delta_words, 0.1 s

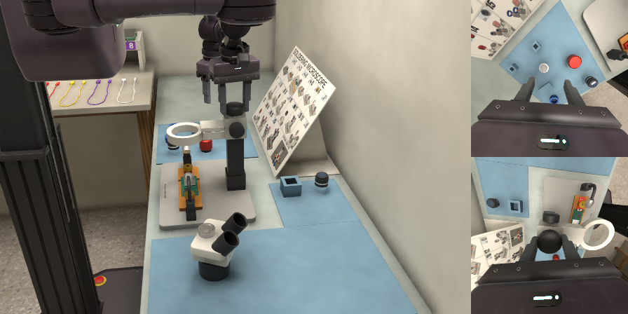R -5 413 980, -1 100 1, -95 0 -31, 47. L -70 502 1285, 0 100 0, -60 0 -80, 60. Base. Camera 655, 0 49 87, 100 1 0

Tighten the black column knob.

R near 1 cw 19 close 6 L right 0 B500500500
